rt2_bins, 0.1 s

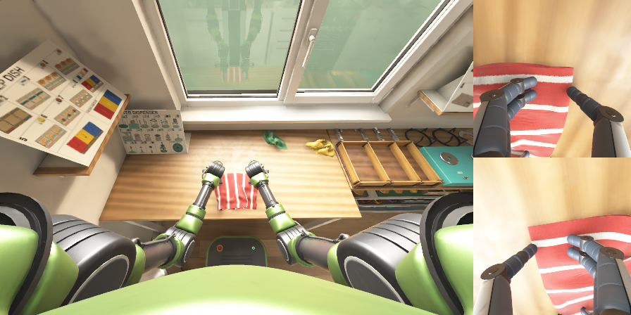R 517 -99 798, -2 0 -100, -99 15 2, 46, tips 0 -32 146, 12 31 146, -12 31 147. L 516 109 797, -2 0 -100, 99 10 -2, 46, tips 0 32 145, 12 -32 146, -12 -31 146. Base. Head 0 58. Camera 100 0 1709, 53 0 -85, 0 -100 0

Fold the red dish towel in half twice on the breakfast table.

0 126 128 127 128 128 128 176 128 132 128 128 124 128 128 124 128 126 128 128 128 128 128 176 128 124 128 128 131 128 128 132 128 128 128 128 128 128
